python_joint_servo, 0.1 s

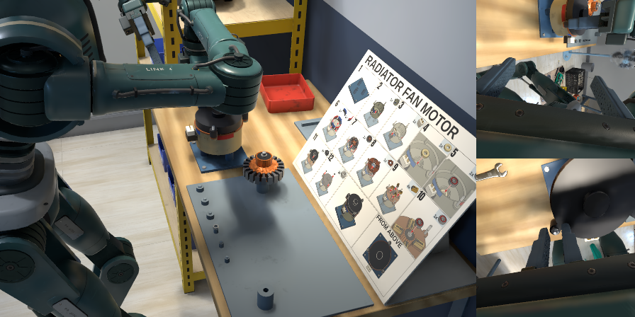R joints 82 1 -86 93 -98 94 -87, 368 86 122, 0 0 -100, -2 -100 0, 18. L joints 127 113 -131 134 -59 63 -172, 289 247 178, 19 -79 -59, -24 -62 75, 110. Torso joints 431. Base. Camera 139 -965 711, 24 78 -57, 96 -29 1
right.servo_j([1.426, 0.020, -1.508, 1.632, -1.712, 1.634, -1.523])
right.gripper.move(0.018)
left.servo_j([2.224, 1.979, -2.293, 2.338, -1.037, 1.106, -3.011])
left.gripper.move(0.110)
torso.move(0.431)
base.move(0.000, 0.000, 0.000)

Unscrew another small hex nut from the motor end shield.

right.servo_j([1.427, 0.020, -1.509, 1.632, -1.711, 1.634, -1.532])
right.gripper.move(0.010)
